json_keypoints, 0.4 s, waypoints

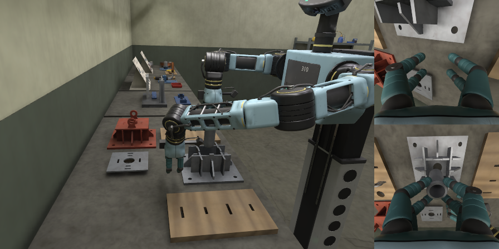R 443 0 192, 0 -1 -100, 2 100 -1, 19, tips 20 -16 130, 19 19 131, -19 16 131, -19 -15 130. L 588 75 72, 0 -44 -90, 0 90 -44, 41, tips 19 29 131, 19 -29 131, -19 -29 131, -19 29 131. Base. Camera 659 820 498, -14 -93 -35, -99 14 3
{"right": {"points": [443.1, 1.3, 312.4, 442.6, -19.1, 192.6, 443.3, 19.7, 192.3], "thumb": [19.8, -15.9, 130.0], "index": [18.6, 19.1, 130.8], "middle": [-18.6, 16.0, 130.8], "ring": [-18.6, -14.7, 129.9]}, "left": {"points": [588.1, 127.5, 179.7, 588.0, 102.6, 58.3, 587.9, 47.4, 85.2], "thumb": [18.7, 28.8, 130.5], "index": [18.6, -28.8, 131.1], "middle": [-18.6, -28.7, 130.9], "ring": [-18.6, 29.0, 130.8]}, "base": [0.0, 0.0, 0.000]}

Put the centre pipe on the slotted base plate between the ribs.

{"right": {"points": [440.8, 3.0, 241.9, 441.3, -8.9, 121.9, 441.8, 15.4, 122.0], "thumb": [18.1, 5.1, 120.0], "index": [18.6, -14.4, 112.6], "middle": [-18.6, -17.0, 111.4], "ring": [-18.6, 15.2, 112.9]}, "left": {"points": [588.0, 126.9, 179.6, 587.8, 102.5, 58.1, 587.7, 46.7, 85.1], "thumb": [18.7, 29.8, 130.3], "index": [18.6, -29.5, 130.6], "middle": [-18.6, -29.3, 130.4], "ring": [-18.6, 29.9, 130.6]}, "base": [0.1, 0.2, 0.000]}
